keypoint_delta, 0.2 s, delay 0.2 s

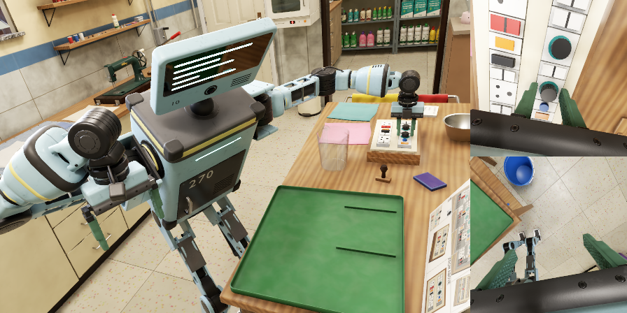R -274 420 540, 0 100 0, -78 0 -63, 110. L 568 685 1254, -1 100 -1, 91 0 -41, 37. Base. Camera 757, -8 48 88, 99 16 0

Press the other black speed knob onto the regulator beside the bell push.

R500500500 L500465498500501501500501501 B500500500
